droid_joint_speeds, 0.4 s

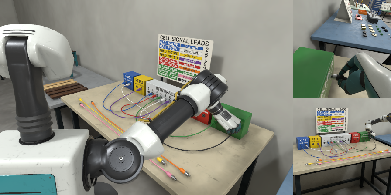R joints -41 130 56 -81 72 -30, 450 -685 57, 25 -42 -87, -86 -52 0, 0, tips 10 37 123, 16 59 126, 7 45 63, -10 43 56, -22 42 51. Torso joints 217. Base. Camera -308 -221 587, 91 -5 -42, -5 -100 1

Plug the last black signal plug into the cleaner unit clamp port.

[-0.10, 0.06, -0.10, 0.11, 0.04, 0.04, 1.00, 0.005, -0.001, -0.002, 0.000, 0.000, 0.000, 0.000, 0.000, 0.000, 0.000, 0.000, 0.000, 0.000, 0.000, 0.000, 0.000, 0.000, 0.000, 0.002]
